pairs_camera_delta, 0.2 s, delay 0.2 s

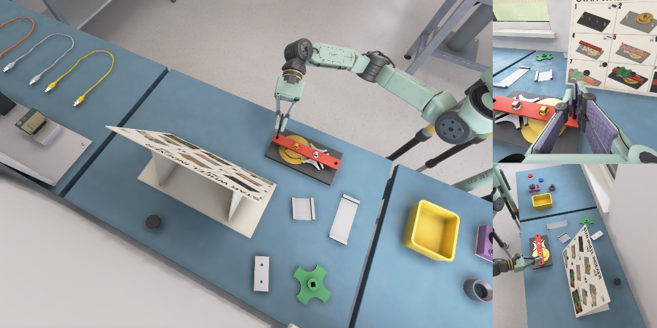R 107 -121 783, -24 97 -3, -97 -24 10, 4. Base. Camera 776, 2 -40 -92

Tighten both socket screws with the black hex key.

position x=+0 y=+1 z=+3 rotation rx=-0.1 ry=+0.2 rz=+0.4 grip=-4 | base forward=+0 left=+0 turn_left=+0.0
